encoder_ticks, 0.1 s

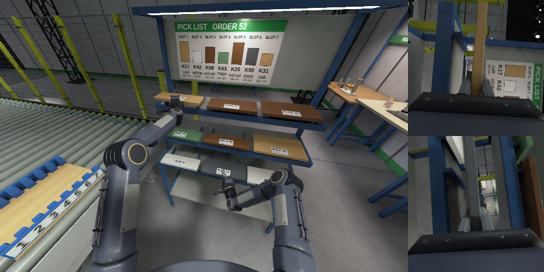R joints 20 83 13 93 -26 -73 -116, 643 -124 80, 98 19 -6, 7 -4 100, 18. L joints -9 57 6 45 50 -25 16, 862 170 508, 99 14 0, 0 -1 100, 18. Torso joints 529. Base. Head 0 37. Camera 63 0 836, 79 0 -61, 0 -100 0
2275,2988,2194,3104,1751,1216,725,18,1951,2693,2117,2565,2618,1762,2228,18,529,0,0,2048,2049,2471

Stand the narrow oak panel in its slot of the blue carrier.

2319,2878,2226,3214,1769,1291,765,0,2002,2601,2155,2718,2461,1787,2335,0,529,0,0,2048,2049,2471
